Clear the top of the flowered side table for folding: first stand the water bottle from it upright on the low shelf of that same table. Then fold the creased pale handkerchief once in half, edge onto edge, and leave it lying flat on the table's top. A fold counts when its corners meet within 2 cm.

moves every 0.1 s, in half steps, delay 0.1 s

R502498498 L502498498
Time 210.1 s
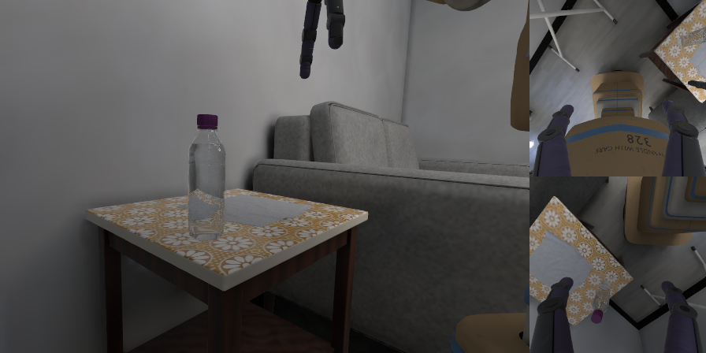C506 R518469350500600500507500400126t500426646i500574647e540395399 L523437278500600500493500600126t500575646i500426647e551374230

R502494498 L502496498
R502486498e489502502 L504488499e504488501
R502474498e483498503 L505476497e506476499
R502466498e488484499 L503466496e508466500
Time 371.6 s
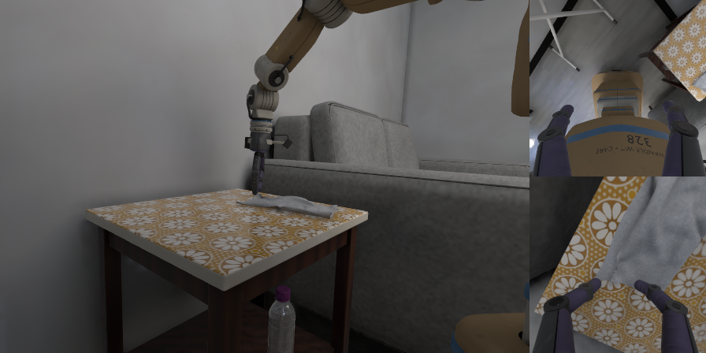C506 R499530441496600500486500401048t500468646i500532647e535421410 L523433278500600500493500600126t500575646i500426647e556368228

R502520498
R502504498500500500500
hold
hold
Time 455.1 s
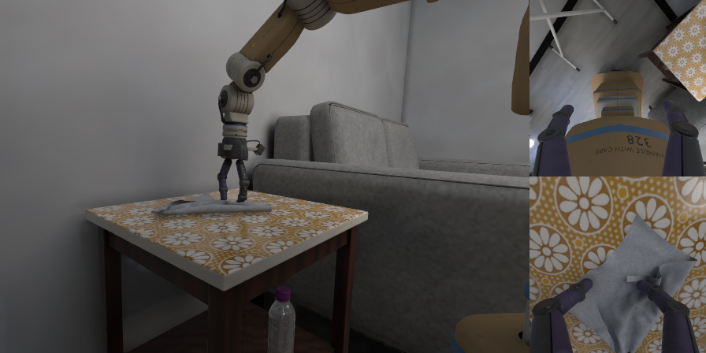C506 R484534421498600496555497417065t500454645i500535647e525424403 L523433278501600500493500600126t500575646i500426647e556367228

R506498493t500510501i500488498
R506498493t500518500i500480496
R508498491t500521498i500478494
R508500491500500500500t500516498i500485496
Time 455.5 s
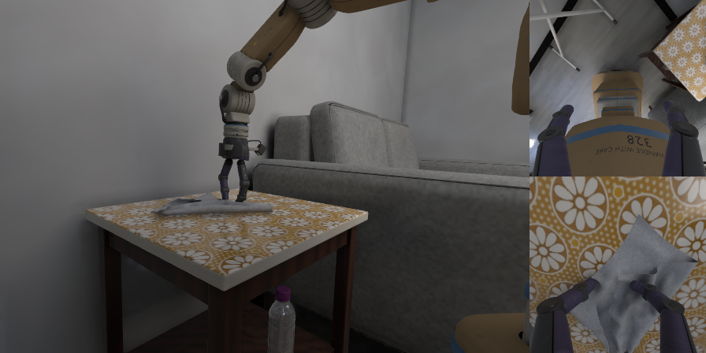C506 R485534420498600496555498417041t500464645i500521644e526424403 L523433278500600500493500600126t500575646i500426647e556367228

R506498493i500494500
R506496493t500503501i500500503
R506496493i500503503
R506498493
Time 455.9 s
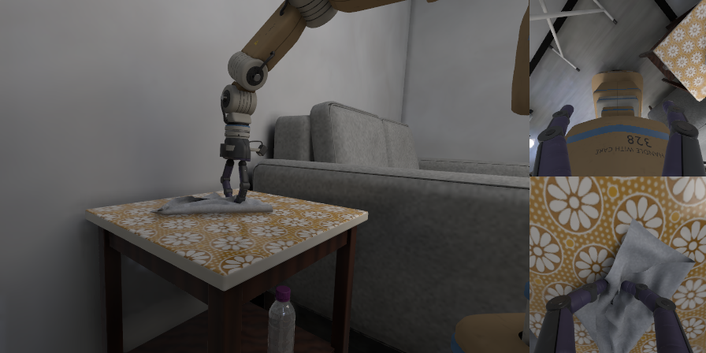C506 R486534418498600496555498417021t500476644i500513644e526423403 L523433278500600500493500600126t500575646i500426647e556367228

Rt500500501i500502501
Rt500499501i500502501
Ri500502501
Ri500502501
R503500496
Rt500498501
Ri500501501
hold
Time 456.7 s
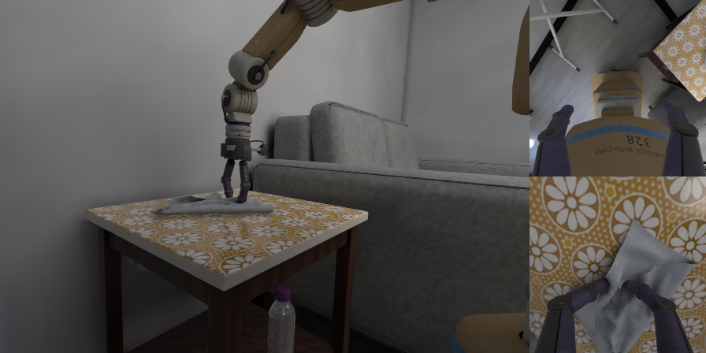C506 R486534418498600497555498417025t500475645i500516646e526422404 L523433278500600500493500600126t500575646i500426647e556367228

hold
R502500498t500499501
R502496498502500500500
R503496496507500506500
R503496496512500509500
R505494497516500512500
R505494497516500512500t500501500
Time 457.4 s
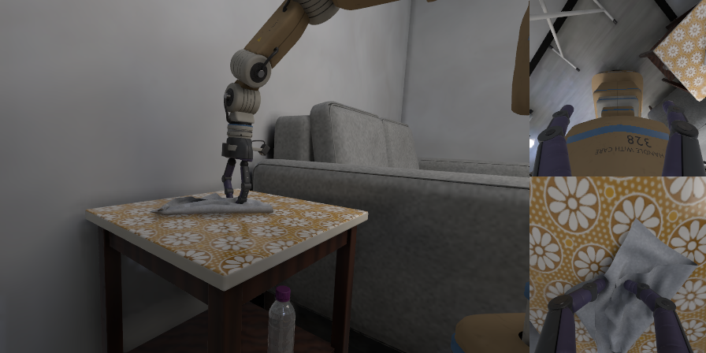C506 R486533418494600503555506417026t500474646i500516646e528420405 L523433278500600500493500600126t500575646i500426647e556367228

R503494496512500509500
hold
hold
hold
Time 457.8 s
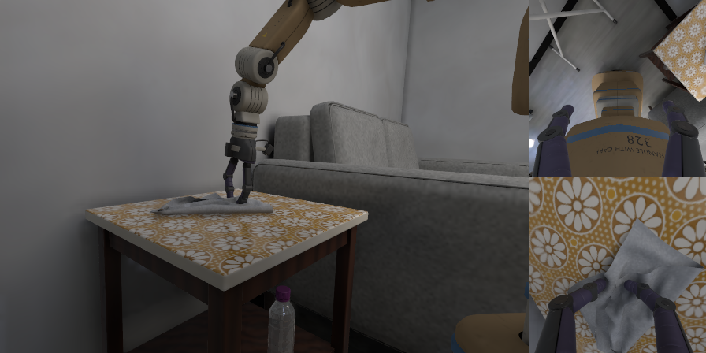C506 R486533417489599510554514417025t500475646i500517646e529418405 L523433278501600500493500600126t500575646i500426647e556367228

hold
R502482498t500499500i500501500
R502468498t500495501i500509501
R499458496498504500500t500489500i500517500
R496454491496508497500t500488500i500519500
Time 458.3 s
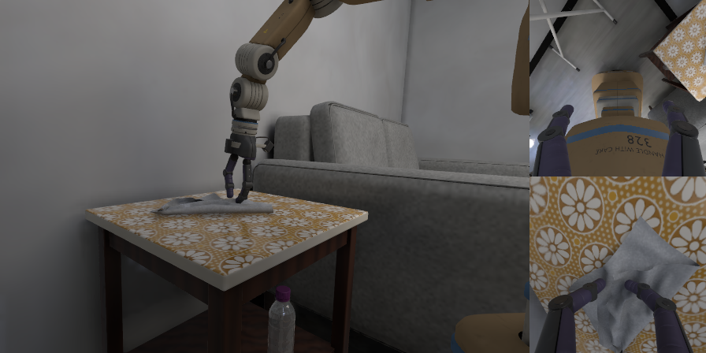C506 R486530417489599510554514417029t500473646i500519647e530416405 L523433278501600500493500600126t500575646i500426647e556367228

R489452485495516495500
R484454480491522494500
R480456477489526494500
R481458476491526494500
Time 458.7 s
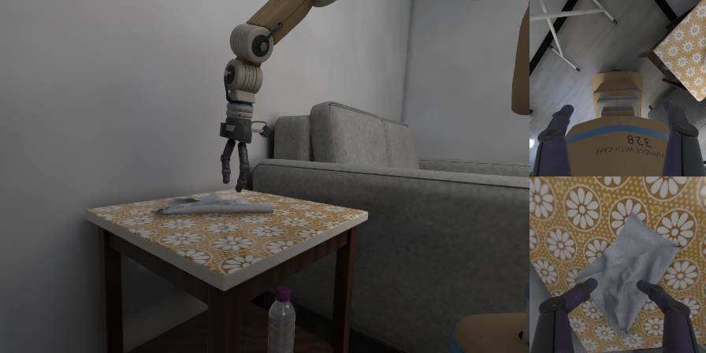C506 R484520414493600505544508410059t500462646i500537647e530411403 L523433278501600500493500600126t500575646i500426647e556367228

R484462478491524494500
R487466483493520496500
R494480491495512497500
R497490495
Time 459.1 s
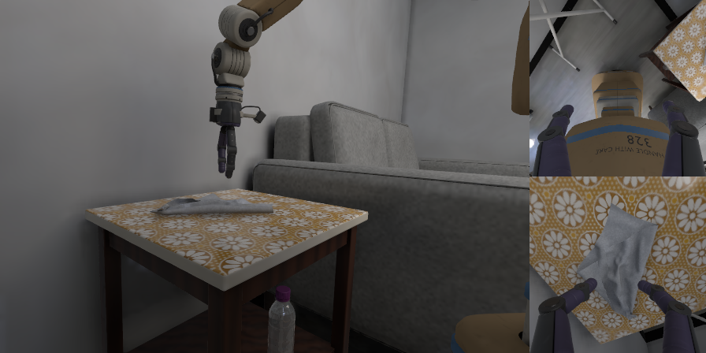C506 R481514411497600501530502405060t500461646i500538647e529409401 L523433278500600500493500600126t500575646i500426647e556367228

hold
R502496498
R500498498t500506500i500494500
R496506497499490504500t500512500i500488500
R491518494495478505500t500512500i500488500
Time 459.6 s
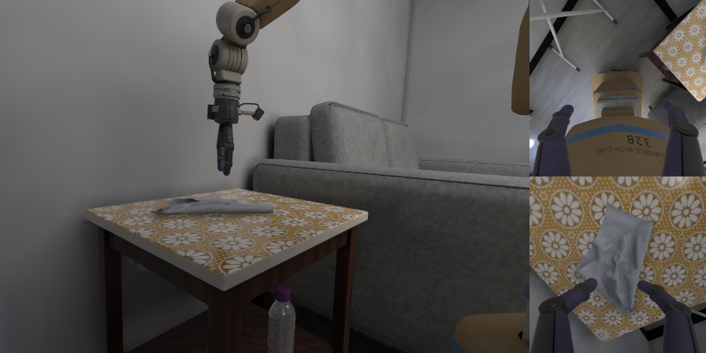C506 R480513410497600499529500404054t500465646i500535647e528409401 L523433278500600500493500600126t500575646i500426647e556367228

R487526493492468507500t500503499i500496499
R481530492492464507500t500506499i500490498
R481532492492464509500t500502500i500497500
R484536490492464509500t500507499i500492498
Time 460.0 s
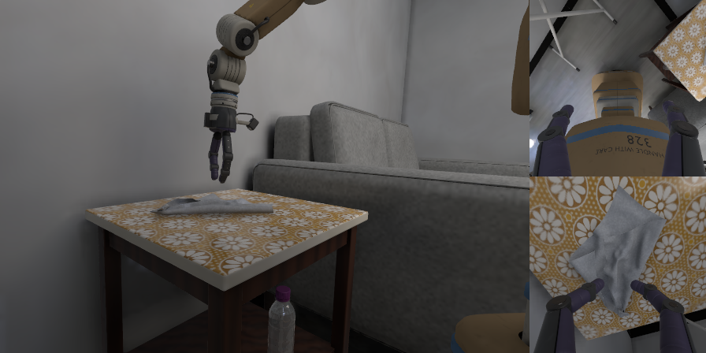C506 R477519409494600494547498412036t500473646i500526646e526413401 L523433278500600500493500600126t500575646i500426647e556367228

R489540494494474507500t500499501i500501501
R493546496497482505500t500499501
R496540497
R500530498
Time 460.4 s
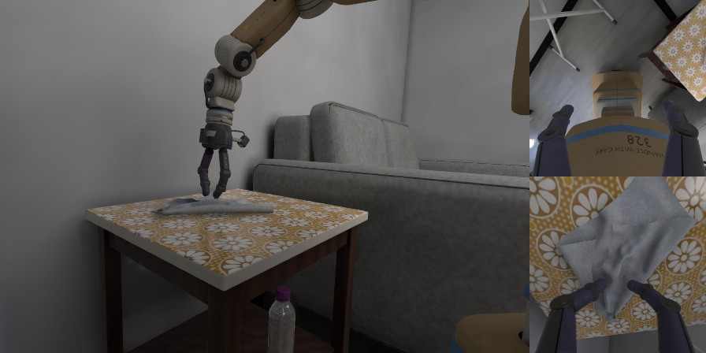C506 R473530407492599488564496424031t500475646i500523646e522423400 L523433278500600500493500600126t500575646i500426647e556367228

R502514498500500502500
R502502498
hold
hold
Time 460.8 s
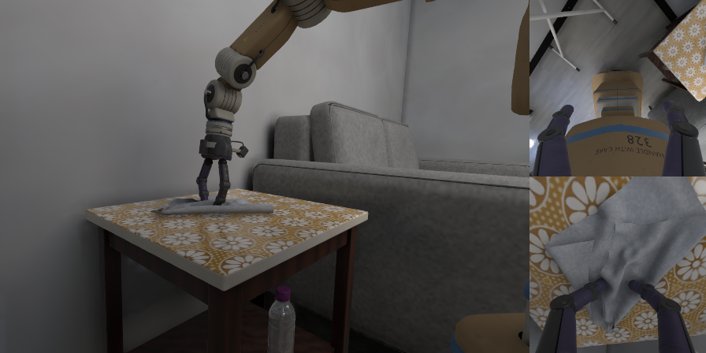C506 R473533407491599488565496424032t500475646i500523647e522425400 L523433278500600500493500600126t500575646i500426647e556367228

Rt500506500i500495500
hold
Rt500506500i500495500
Rt500506500i500495500
Rt500506500i500495500
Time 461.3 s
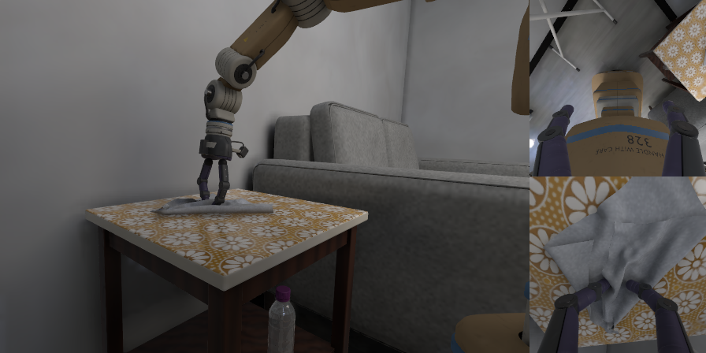C506 R473533407491599488565496424021t500481646i500519647e522425400 L523433278500600500493500600126t500575646i500426647e556367228

Rt500506500i500495500
Rt500506500i500495500
Rt500506500i500495500
Rt500506500i500495500
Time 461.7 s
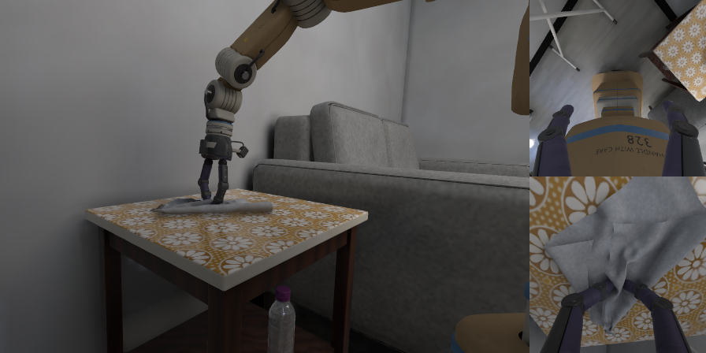C506 R473533407491599488565496424008t500489646i500513647e522425400 L523433278500600500493500600126t500575646i500426647e556367228

Rt500506500i500495500
Rt500506500i500495500
Rt500506499i500494499
Ri500492499
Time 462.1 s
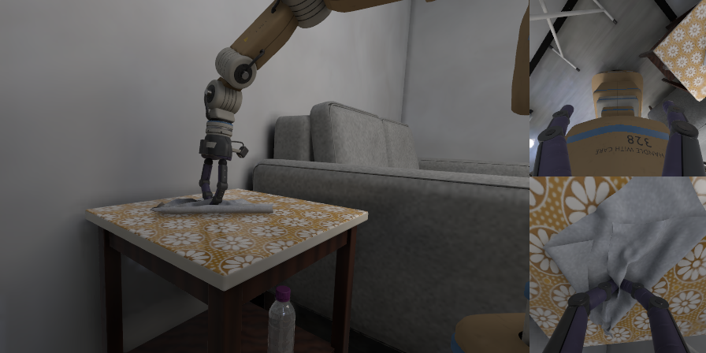C506 R473533407491599488565496424000t500494648i500510648e522425400 L523433278500600500493500600126t500575646i500426647e556367228

Rt500506497i500493497
Rt500510495i500488494
Rt500514494i500483492
Rt500514494i500482492
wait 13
R503488496t500512494i500484493
R504480493t500511495i500485494
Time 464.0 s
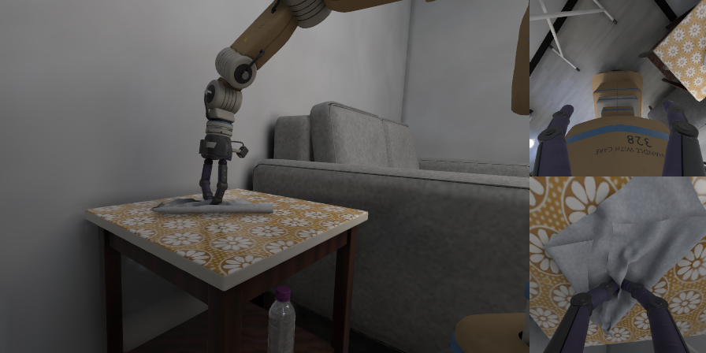C506 R473533407491599488565496424000t500495648i500510648e522425400 L523433278500600500493500600126t500575646i500426647e556367228

R504474493t500510495i500486494
R504472493i500486495
R502472492i500487495
R504472491t500509496
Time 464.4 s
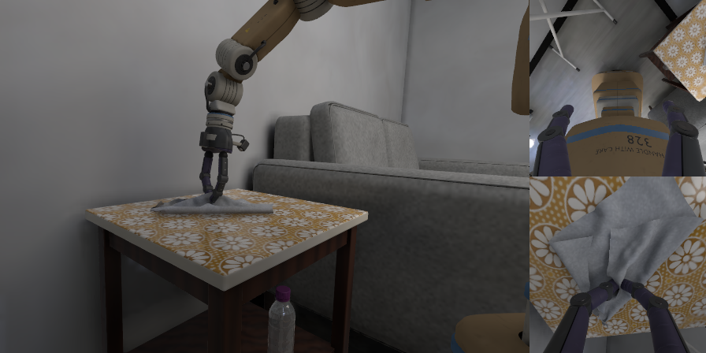C506 R473527406491599488565497424000t500495648i500510648e523420400 L523433278501600500493500600126t500575646i500426647e556367228

R504472491
R504472491i500488495
R504472491
R502474492
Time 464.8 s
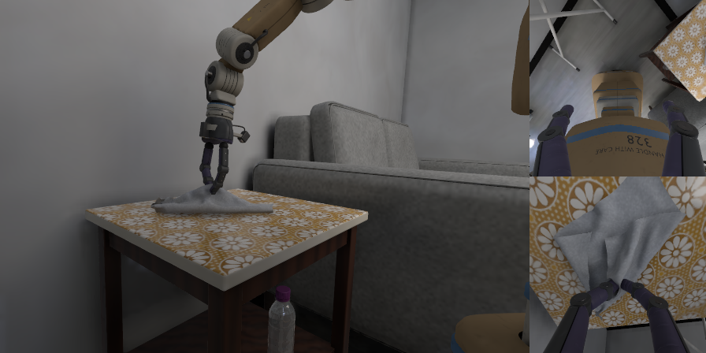C506 R474523404491599488565497424000t500495648i500510648e525417400 L523433278501600500493500600126t500575646i500426647e556367228

R503482495
hold
hold
hold
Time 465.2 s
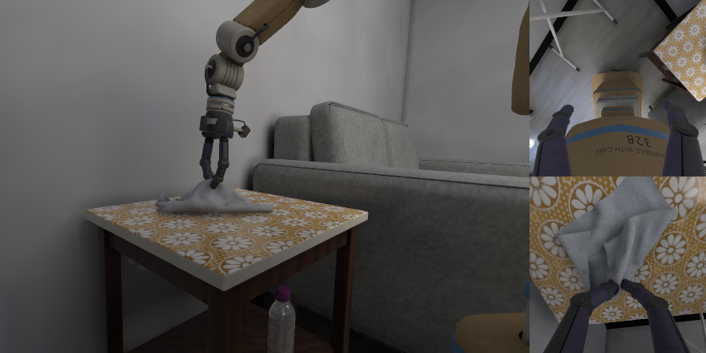C506 R474521404491599488565496424000t500495648i500511648e525414400 L523433278500600500493500600126t500575646i500426647e556367228

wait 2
R505486487502508500500
R509478475504516503500
R511472468505522503500
R511472466505524503500
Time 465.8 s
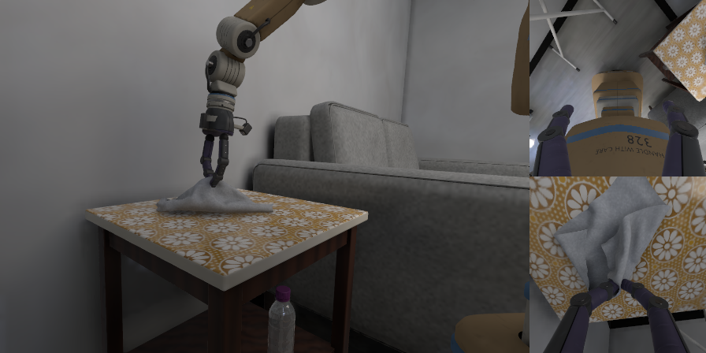C506 R475518401489599490559498419000t500495648i500511648e528411401 L523433278501600500493500600126t500575646i500426647e556367228

R513476460505526503500
R513484458505528505500
R513494458505528505500
R513504458505528503500
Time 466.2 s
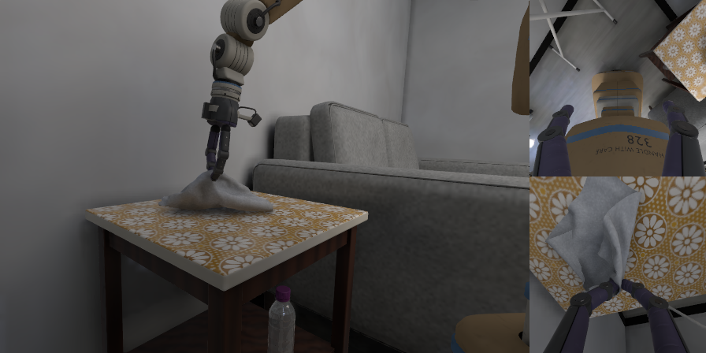C506 R477515394485599496544503410000t500495648i500511648e530408402 L523433278501600500493500600126t500575646i500426647e556367228

R511514459505526503500
R510520461505524503500
R512522464504524503500
R510524463503524505500
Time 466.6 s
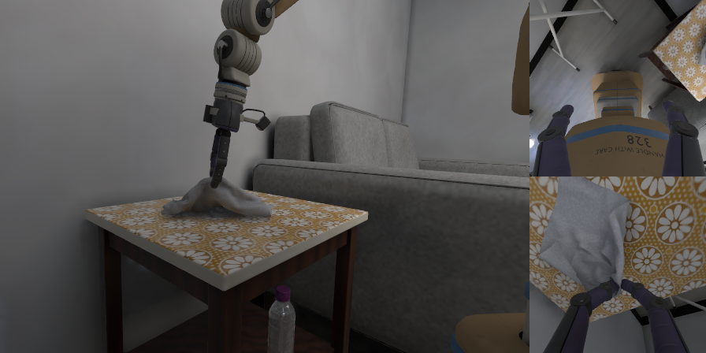C506 R479519385482598504524508403000t500495648i500511648e525409398 L523433278500600500493500600126t500575646i500426647e556367228

R507524465503522505500
R507524465505522505500
R507520469505520503500
R508518471504518503500e474522476
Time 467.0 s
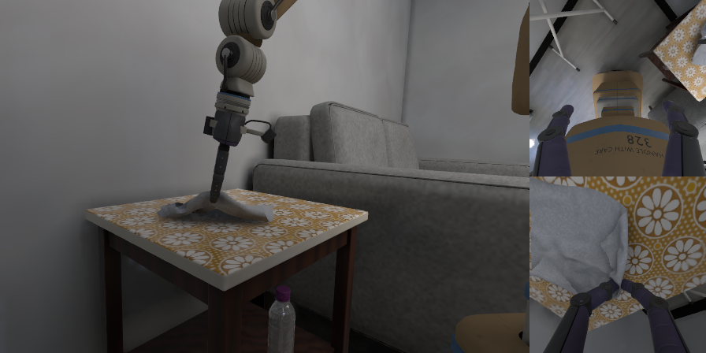C506 R480524379481598509509511401000t500495648i500511648e520411394 L523433278500600500493500600126t500575646i500426647e556367228

R506510483502510502500e488518491
R503502495500504502500e496510499
Re498506500
hold
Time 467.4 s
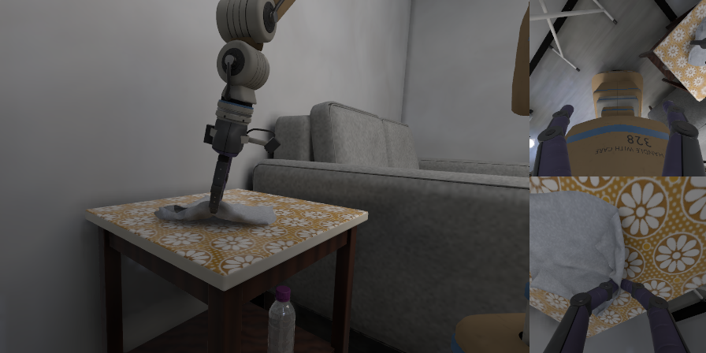C506 R481527375480597512501513401000t500495648i500511648e517414391 L523433278500600500493500600126t500575646i500426647e556368228

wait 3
Rt500504497i500492496
Rt500490499i500505498
Rt500478499i500519499
Rt500475500i500523500
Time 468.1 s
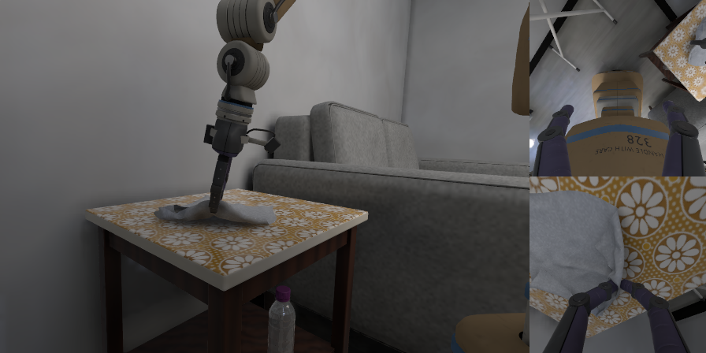C506 R481527375480597512501512401000t500493647i500510647e517414391 L523433278500600500493500600126t500575646i500426647e556368228

Rt500481499
hold
hold
Rt500499500
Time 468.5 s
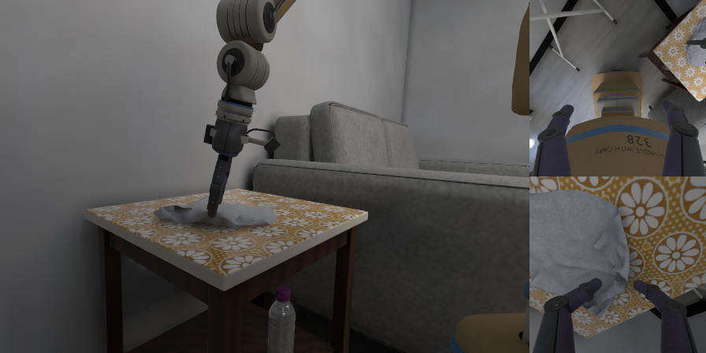C506 R481527375480597512501512401049t500467646i500533647e517414391 L523433278500600500493500600126t500575646i500426647e556368228

R500486498
R500472498
R501458504500502498500
R499448514499506496500
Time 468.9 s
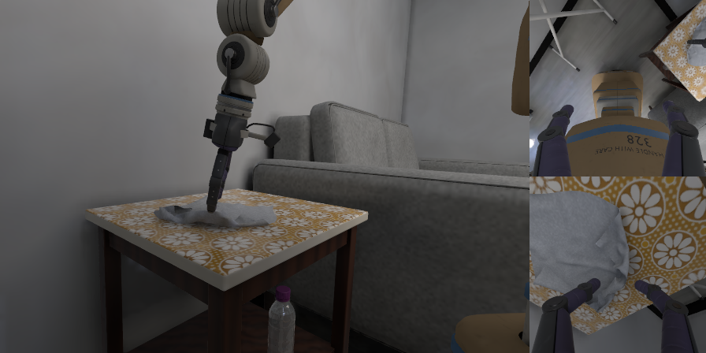C506 R481522375481597512500512401050t500466646i500533647e519411392 L523433278501600500493500600126t500575646i500426647e556368228

R495444523493508492500
R493450531492512488500
R492454537491514486500
R492454539491514486500
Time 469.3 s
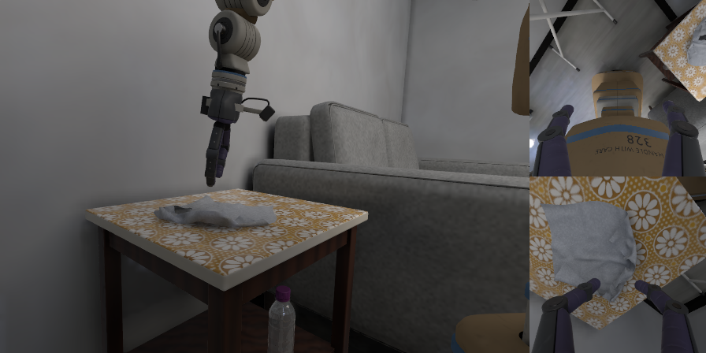C506 R479512382489599508493507400050t500466646i500533647e524406395 L523433278501600500493500600126t500575646i500426647e556368228

R493456535490512488500
R493460531492512490500
R495470522493510492500
R498484510
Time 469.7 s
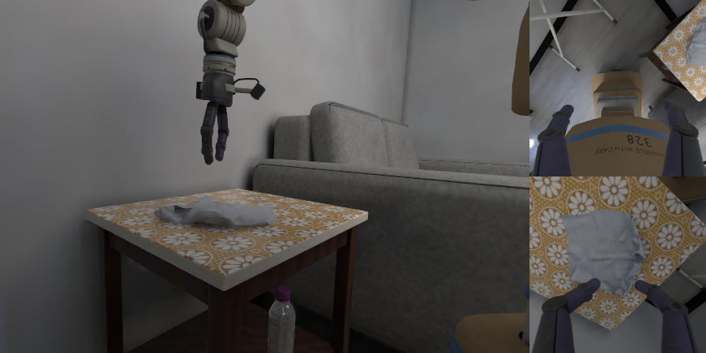C506 R478505388496600502485501401050t500466646i500533647e527403397 L523433278500600500493500600126t500575646i500426647e556368228

hold
hold
hold
hold
R515508507500498500500t500507500i500495500
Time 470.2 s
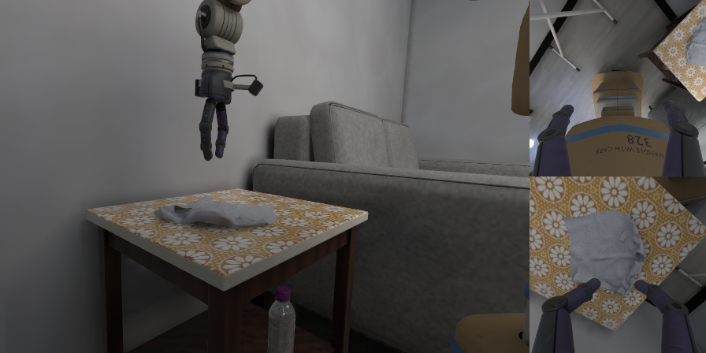C506 R478504389497600501484501401050t500466646i500533647e527403396 L523433278500600500493500600126t500575646i500426647e556368228

R527520518498498502500t500510500
R537528526493498503500t500505500i500495500
R544532532491498504500t500504500i500495500
R548534535491498504500i500495500
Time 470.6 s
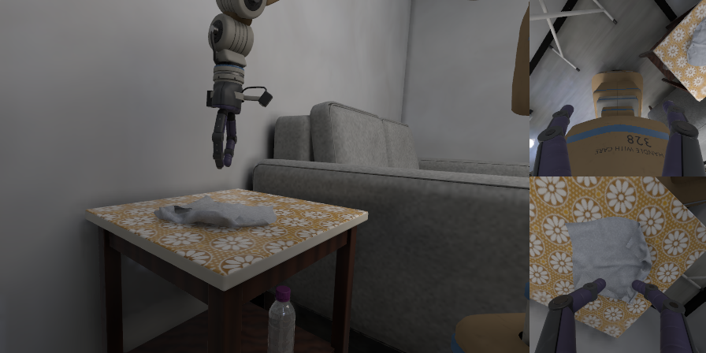C506 R485510394496600497486497401036t500474646i500527647e533407404 L523433278501600500493500600126t500575646i500426647e556368228

R548536535493496505500t500503499i500496499
R548536535493496503500t500509497i500488496
R550538535491498502500t500503500i500496499
R550538535491498504500t500505499i500492498
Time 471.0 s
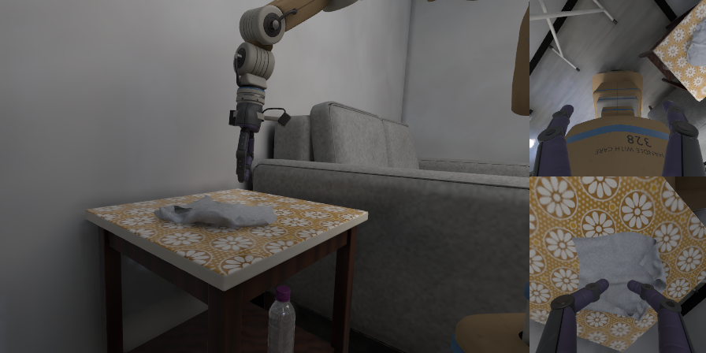C506 R493518400494599492488491401022t500481644i500519645e540412411 L523433278501600500493500600126t500575646i500426647e556368228

R546540532493498505500t500495502i500505502
R534544523495498503500i500505502
R519542514
R511536504
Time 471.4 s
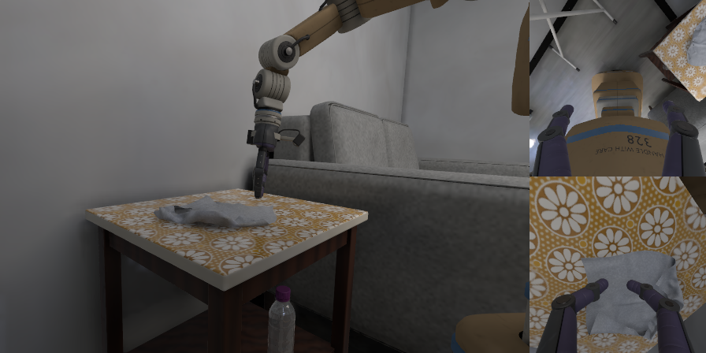C506 R501527406491599486490486402028t500477646i500522646e549420417 L523433278500600500493500600126t500575646i500426647e556368228

R506526501500500500500
R502512498
hold
hold
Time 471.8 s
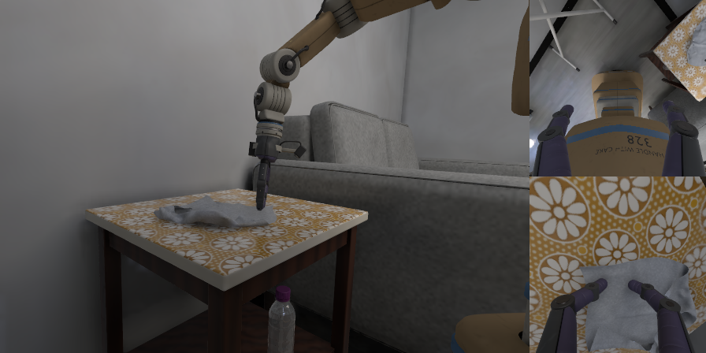C506 R502533407492599486490486402030t500477646i500523647e547423417 L523433278500600500493500600126t500575646i500426647e556368228

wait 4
R502498498
hold
R506498499
R511498498
R519498498
R525498499t500499500
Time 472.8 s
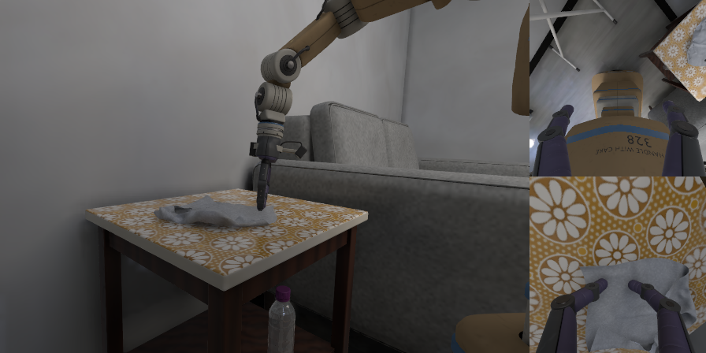C506 R502533406491599486490486402029t500477646i500523647e548423417 L523433278501600500493500600126t500575646i500426647e556368228

R531498498
R533498499
R535498497
R535498497t500498501
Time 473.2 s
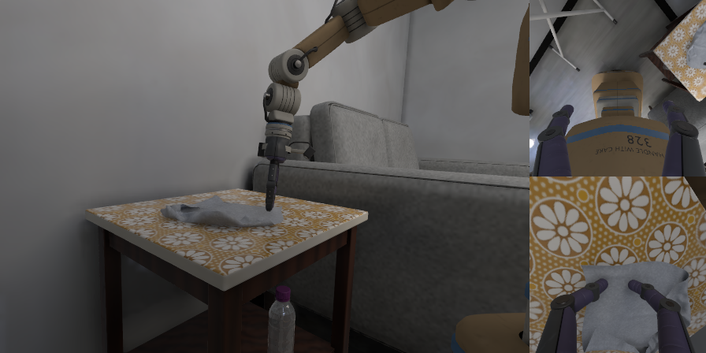C506 R508533406491599487490486402029t500478646i500523647e556426420 L523433278501600500493500600126t500575646i500426647e556368228

R535498497
R535500497t500497501
R537500500
R537498500
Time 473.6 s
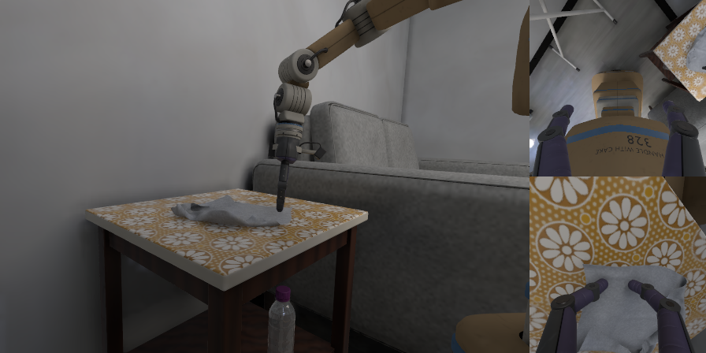C506 R513533406491599487490486402029t500478646i500523647e560426421 L523433278501600500493500600126t500575646i500426647e556368228

R535498497t500496501
R535500497
R535500499
R537500500
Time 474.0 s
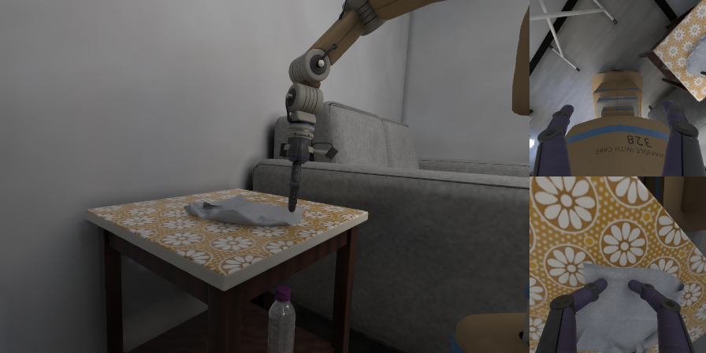C506 R521533406491599487490486401030t500477646i500523647e560418420 L523433278501600500493500600126t500575646i500426647e556368228

R533500499
R529500498
R525500497
R521500498
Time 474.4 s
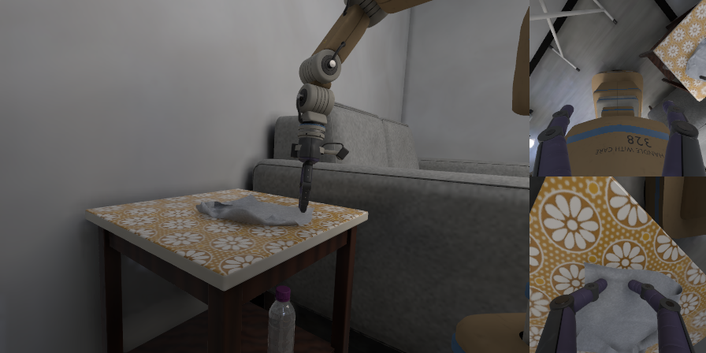C506 R526533406491599487490486401030t500476646i500523647e561414419 L523433278501600500493500600126t500575646i500426647e556368228

hold
Rt500497502
hold
hold
R502482498t500497501
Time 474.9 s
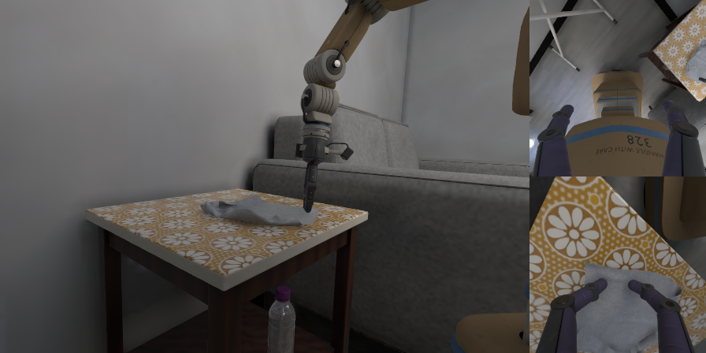C506 R528533406491599487490486401030t500477646i500523647e561414419 L523433278500600500493500600126t500575646i500426647e556368228

R502466498
R487454503502506498500t500500499
R471448510505510497500t500502499
R456450517507516495500
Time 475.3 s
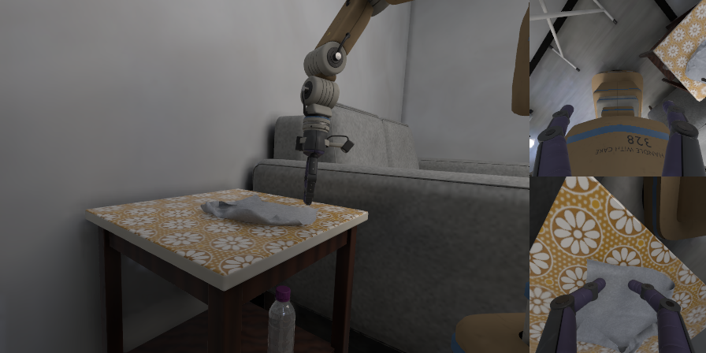C506 R527527406492599487488487402032t500474647i500523647e561409418 L523433278500600500493500600126t500575646i500426647e556368228

R445456521507518495500
R440462522507520495500
R440462524509520496500e460498487
R442462523509520494500
